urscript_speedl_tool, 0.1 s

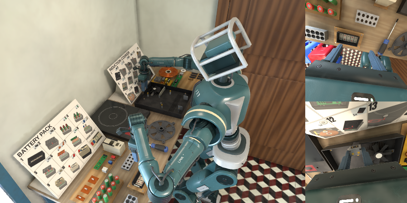R -99 980 1340, -5 99 -11, 40 12 91, 33. L -96 886 697, 0 100 1, 40 -1 91, 80. Base. Camera 1856, -3 64 77, 100 4 0

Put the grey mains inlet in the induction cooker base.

speedl(in_tool([0.001, -0.002, 0.014, 0.00, 0.00, 0.00]), a=5) # right
rq_move(255) # right
speedl(in_tool([0.000, 0.000, 0.000, 0.00, 0.00, 0.00]), a=5) # left
rq_move(70) # left
set_base([0.000, 0.000, 0.00])
